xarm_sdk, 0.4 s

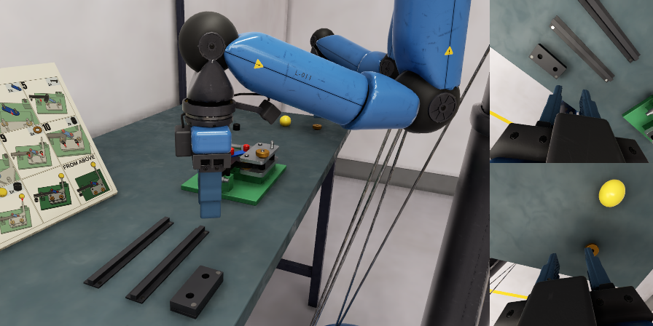R 335 -422 72, 0 0 -100, 51 -86 0, 45. L 287 361 115, 1 0 -100, 57 -82 0, 32. Base. Camera 36 795 379, 38 -85 -37, -91 -42 3
right.set_servo_cartesian([335.4, -422.4, 72.5, -179.9, 0.1, 30.5])
right.set_gripper_position(409)
left.set_servo_cartesian([287.1, 361.1, 115.0, 179.9, -0.3, 34.6])
left.set_gripper_position(292)
base.move(0.0, 0.0, 0.0)

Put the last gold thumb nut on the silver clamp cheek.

right.set_servo_cartesian([337.0, -451.8, 52.3, -180.4, -0.1, 34.5])
left.set_servo_cartesian([287.2, 361.2, 114.9, 179.9, -0.3, 34.6])
base.move(-0.1, 0.0, 0.0)
